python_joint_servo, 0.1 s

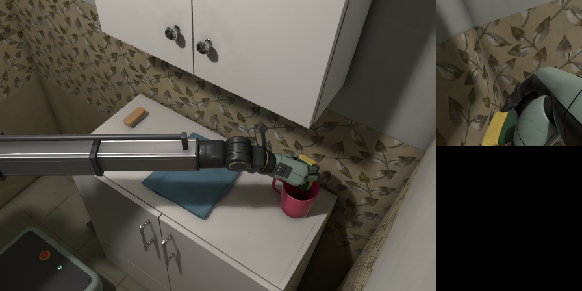R joints 57 94 238 226 10 -31 52, 678 -856 214, 78 -12 -62, -11 -99 5, 43, tips 15 14 125, 24 72 126, 7 73 126, -10 40 65. Torso joints 649. Camera -49 -1029 1098, 55 35 -76, 56 -83 2
arm.servo_j([0.990, 1.632, 0.238, 0.226, 0.166, -0.548, 0.901])
arm.gripper.move(0.043)
arm.move_thumb(0.015, 0.014, 0.125)
arm.move_index(0.024, 0.072, 0.126)
arm.move_middle(0.007, 0.073, 0.126)
arm.move_ring(-0.010, 0.040, 0.065)
torso.move(0.649)

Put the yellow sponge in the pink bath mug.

arm.servo_j([0.990, 1.632, 0.238, 0.226, 0.165, -0.548, 0.901])
arm.gripper.move(0.028)
arm.move_thumb(0.015, 0.021, 0.124)
arm.move_index(0.023, 0.069, 0.125)
arm.move_middle(0.007, 0.070, 0.125)
arm.move_ring(-0.010, 0.040, 0.064)
